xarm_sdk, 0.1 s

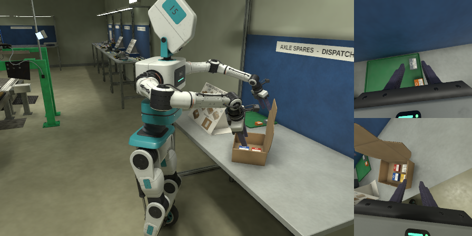R 524 -192 185, 23 49 -84, 3 -87 -50, 44. L 635 557 122, 42 34 -84, 62 -78 0, 59. Base. Camera 558 -1372 700, -28 90 -34, 95 30 0
right.set_servo_cartesian([524.1, -192.4, 185.4, -149.3, -12.2, -5.4])
right.set_gripper_position(292)
left.set_servo_cartesian([635.0, 556.9, 122.3, -179.8, -32.4, 38.5])
left.set_gripper_position(389)
base.move(0.0, 0.0, 0.0)

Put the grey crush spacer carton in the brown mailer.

right.set_servo_cartesian([524.0, -192.4, 185.9, -149.3, -12.1, -5.4])
left.set_servo_cartesian([639.5, 563.7, 96.9, -179.9, -33.0, 38.5])
